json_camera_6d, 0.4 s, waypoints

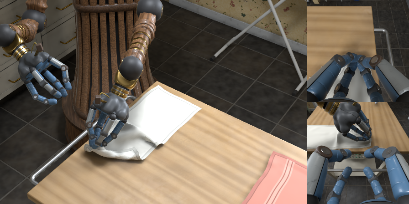R -328 -32 1792, 69 72 -4, -71 69 12, 51, tips 0 -35 179, 35 0 179, 0 35 179, -35 0 179. L -198 139 1734, -44 90 2, -85 -40 -34, 0, tips 0 6 178, 11 -1 180, -1 -12 181, -10 -2 180. Camera 2167, 2 -75 -66
{"right": {"position": [-0.328, -0.032, 1.792], "rotation": [-0.111, 0.057, -0.992, -0.714, 0.690, 0.119], "gripper": 0.051, "thumb": [0.000, -0.035, 0.179], "index": [0.035, 0.000, 0.179], "middle": [0.000, 0.035, 0.179], "ring": [-0.035, 0.000, 0.179]}, "left": {"position": [-0.198, 0.139, 1.734], "rotation": [0.298, 0.162, -0.941, -0.850, -0.404, -0.339], "gripper": 0.000, "thumb": [0.000, 0.006, 0.178], "index": [0.011, -0.001, 0.180], "middle": [-0.001, -0.012, 0.181], "ring": [-0.010, -0.002, 0.180]}}

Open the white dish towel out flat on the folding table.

{"right": {"position": [-0.329, -0.031, 1.792], "rotation": [-0.109, 0.059, -0.992, -0.713, 0.691, 0.120], "gripper": 0.050, "thumb": [0.000, -0.035, 0.179], "index": [0.035, 0.000, 0.179], "middle": [-0.001, 0.035, 0.179], "ring": [-0.035, 0.000, 0.179]}, "left": {"position": [-0.211, 0.166, 1.734], "rotation": [0.301, 0.158, -0.940, -0.849, -0.404, -0.340], "gripper": 0.000, "thumb": [0.000, -0.025, 0.154], "index": [-0.037, 0.000, 0.138], "middle": [0.000, 0.037, 0.138], "ring": [0.036, 0.000, 0.139]}}
